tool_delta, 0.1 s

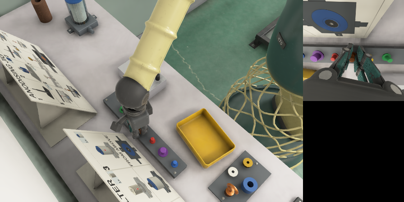R -56 823 375, 0 100 0, -44 0 90, 15. Camera 868, -1 86 51, 100 1 0

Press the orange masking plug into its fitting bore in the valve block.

R500500500500500500486
